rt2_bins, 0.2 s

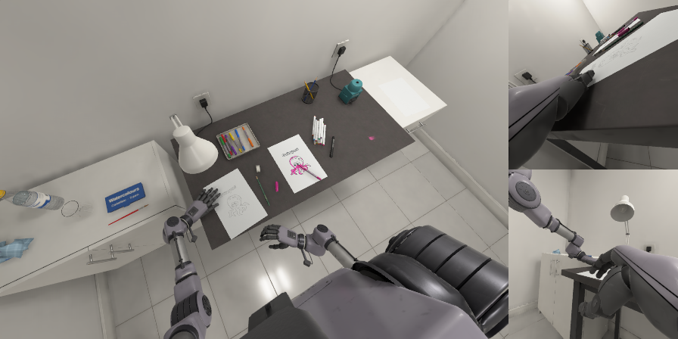R 155 -64 766, 23 78 -58, 75 23 61, 58, tips 15 11 124, 24 83 125, 5 83 125, -14 84 122, -36 84 109. L 447 113 702, 15 -31 -94, -41 85 -34, 31, tips 56 -104 75, 30 -144 96, 5 -155 100, -20 -145 96, -44 -122 85. Base. Camera 209 -28 1615, 32 -18 -93, -50 -87 0

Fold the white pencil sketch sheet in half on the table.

0 128 128 128 128 128 128 100 128 128 128 128 128 128 128 128 128 128 128 128 128 128 128 115 126 128 128 128 128 213 128 128 128 128 128 128 128 129 128 128 128 128 128 128 128 128 128 128
